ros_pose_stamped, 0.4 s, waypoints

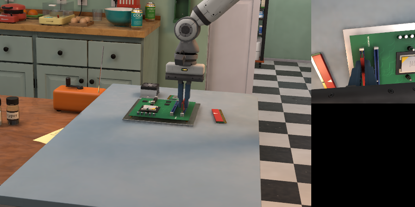R 577 100 46, -1 6 -100, 99 14 0, 6. Camera 199 1553 480, 29 -91 -28, -95 -31 3
pose: {position: {x: 0.5768, y: 0.1004, z: 0.0464}, orientation: {x: -0.655, y: -0.755, z: -0.018, w: 0.022}}
gripper: {position: 0.0060}

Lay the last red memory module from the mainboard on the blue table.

pose: {position: {x: 0.5769, y: 0.0978, z: 0.0627}, orientation: {x: -0.654, y: -0.754, z: -0.043, w: 0.051}}
gripper: {position: 0.0000}
